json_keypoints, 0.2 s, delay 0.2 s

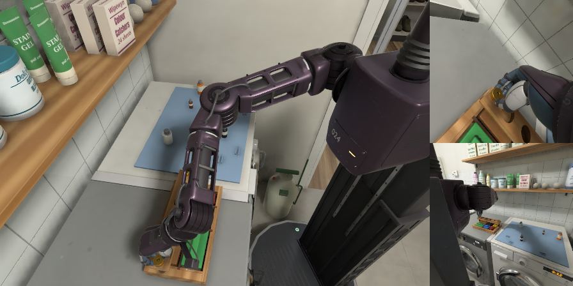R 592 56 955, 0 0 -100, 98 -21 0, 13, tips 7 26 103, 21 54 105, 2 48 104, -8 35 48, -18 35 43. Base. Camera 520 323 1603, -18 -67 -72, -96 27 -1
{"arm": {"points": [591.5, 56.0, 1075.3, 575.8, 59.1, 955.3, 607.9, 52.4, 955.4], "thumb": [7.5, 25.7, 103.3], "index": [20.6, 53.7, 105.4], "middle": [2.5, 48.5, 104.3], "ring": [-8.0, 35.1, 47.6], "little": [-18.0, 34.6, 42.7]}, "base": [0.0, 0.0, 0.000]}

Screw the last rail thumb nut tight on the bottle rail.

{"arm": {"points": [591.3, 57.3, 1074.7, 582.2, 62.0, 954.7, 599.9, 52.6, 954.7], "thumb": [24.5, 56.7, 87.3], "index": [16.6, 32.7, 96.5], "middle": [4.5, 38.5, 98.3], "ring": [-9.0, 36.0, 46.7], "little": [-17.8, 34.6, 42.6]}, "base": [-0.1, -0.1, -0.001]}
